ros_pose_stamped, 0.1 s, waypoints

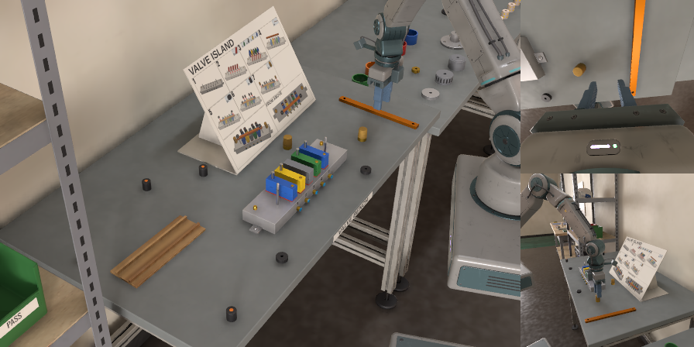R 366 -428 95, 0 0 -100, -37 -93 0, 38. Base. Camera 297 1271 1148, 18 -77 -62, -97 -23 0
pose: {position: {x: 0.3663, y: -0.4280, z: 0.0948}, orientation: {x: 0.982, y: -0.191, z: -0.001, w: 0.001}}
gripper: {position: 0.0383}
base: {forward: 0.0000, left: 0.0000, turn_left: 0.000}

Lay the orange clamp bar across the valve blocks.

pose: {position: {x: 0.3364, y: -0.4869, z: 0.0673}, orientation: {x: 0.986, y: -0.168, z: -0.001, w: 0.002}}
base: {forward: -0.0008, left: 0.0000, turn_left: 0.000}
